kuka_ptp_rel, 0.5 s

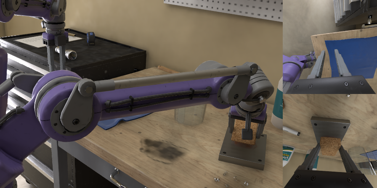R joints -26 46 83 26 57 -53, 627 247 76, 22 57 -79, -93 37 0, 61. L joints 83 2 100 9 89 -130, 39 595 121, 0 0 -100, 73 68 0, 32. Torso joints 271. Camera 307 -589 520, 3 93 -38, 100 -2 4

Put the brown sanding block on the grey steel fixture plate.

R: PTP_REL {A1 0.31, A2 1.80, A3 3.24, A4 0.25, A5 0.29, A6 -0.31}
R: GRIP(80.0)
L: PTP_REL {A1 -0.10, A2 0.04, A3 0.00, A4 -0.04, A5 0.00, A6 0.10}
